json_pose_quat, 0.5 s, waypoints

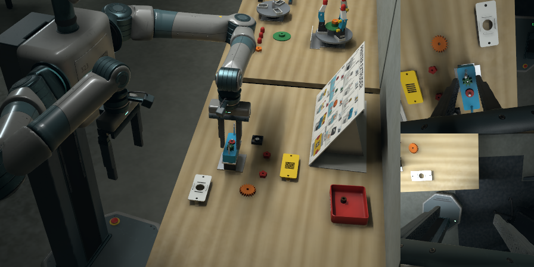R 396 -300 363, 0 0 -100, 0 -100 0, 128. L 521 126 109, 0 0 -100, -98 -19 0, 42. Base. Camera 1057 -1227 1333, -34 70 -63, 92 40 -5
{"right": {"position": [0.396, -0.300, 0.363], "rotation": [0.001, 1.000, -0.001, 0.001], "gripper": 0.128}, "left": {"position": [0.521, 0.126, 0.109], "rotation": [0.000, -0.771, 0.637, -0.001], "gripper": 0.042}, "base": [0.000, 0.000, 0.000]}

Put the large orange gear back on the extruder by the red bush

{"left": {"position": [0.568, 0.082, 0.169], "gripper": 0.072}}
